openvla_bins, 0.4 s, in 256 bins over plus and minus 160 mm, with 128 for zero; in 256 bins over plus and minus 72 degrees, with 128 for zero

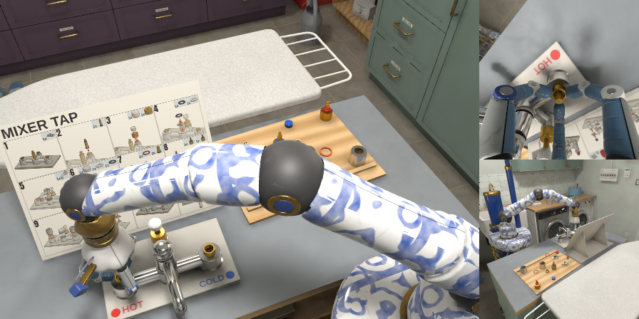R -232 229 876, 3 68 73, -65 -55 53, 23, tips 0 -20 133, 17 9 133, -17 10 133. Base. Camera 853, -3 -68 -73

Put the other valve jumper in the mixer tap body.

128 118 117 128 128 128 40 128 128 128 128 128 128 128 128 128 128 128 128
